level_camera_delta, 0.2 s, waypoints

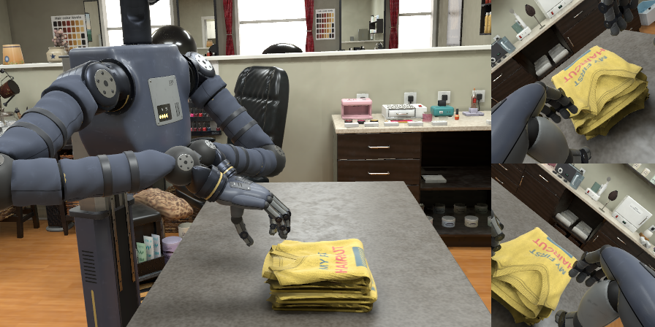R 22 373 982, 27 96 11, 96 -28 7, 50, tips 15 14 125, 21 79 125, 4 79 125, -13 80 122, -28 82 109. L 12 424 1138, 16 97 -16, -94 20 27, 51, tips 15 -14 124, 21 -80 125, 4 -80 125, -13 -80 121, -28 -82 110. Base. Camera 543, -1 23 97, 100 4 0

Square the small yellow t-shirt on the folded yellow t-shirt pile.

R501496500500500501510t500493500i500507500m500508500r500507500l500507500 L502494500500500501512t500508500i500492500m500492500r500492500l500492499 B500500500
